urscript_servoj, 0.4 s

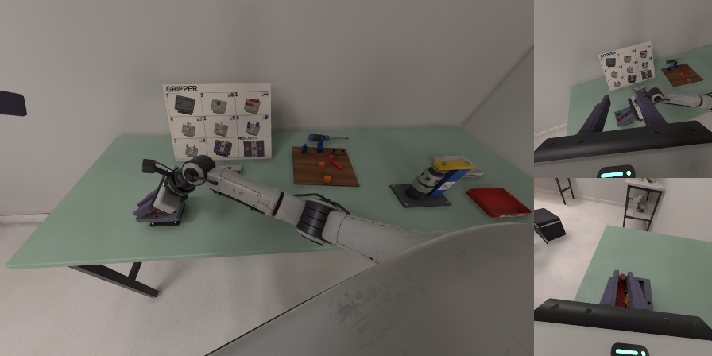R joints 45 -3 -48 71 -125 53 -29, 554 199 79, 27 77 -58, 94 -33 0, 19. L joints 80 58 -28 126 -92 91 31, 455 190 439, 69 -43 -59, -53 -85 0, 60. Torso joints 342. Base. Head -23 48. Camera 143 -31 530, 62 -26 -74, -39 -92 0
servoj([0.7825, -0.0449, -0.8450, 1.2319, -2.1822, 0.9272, -0.4979]) # right
rq_move(217) # right
servoj([1.4003, 1.0157, -0.4939, 2.1975, -1.6138, 1.5901, 0.5449]) # left
rq_move(135) # left
set_torso([0.342])
set_base([0.000, 0.000, 0.0000])
set_head([-0.4013, 0.8304])

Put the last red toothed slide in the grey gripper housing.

servoj([0.8003, 0.0026, -0.8058, 1.3721, -2.2311, 1.0203, -0.3730]) # right
rq_move(209) # right
servoj([1.4016, 1.0138, -0.4953, 2.1976, -1.6151, 1.5911, 0.5462]) # left
